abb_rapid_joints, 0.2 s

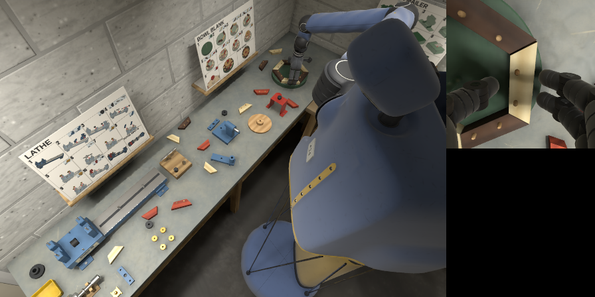R joints 95 129 -120 95 -64 -5 -32, 53 -922 911, 1 1 -100, 4 100 1, 47, tips 0 -38 178, 15 31 178, -15 31 178. Torso joints 906. Base. Camera 370 380 2106, 4 -53 -84, -100 -8 0
MoveAbsJ [95.1,129.1,-120.2,94.8,-63.8,-4.8,-32.4], vmax, fine, tool0;
g_MoveTo 46.8;
Set_thumb [0.0,-38.2,178.0];
Set_index [15.2,31.1,178.1];
Set_middle [-15.2,31.2,178.2];
Set_torso [906.4];
Set_base [0.0,0.0,0.0];

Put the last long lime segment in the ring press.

MoveAbsJ [93.6,129.8,-116.5,97.3,-66.4,-4.6,-31.3], vmax, fine, tool0;
g_MoveTo 42.2;
Set_thumb [0.0,-33.2,177.0];
Set_index [15.2,31.0,177.9];
Set_middle [-15.2,30.8,178.1];
Set_torso [904.9];
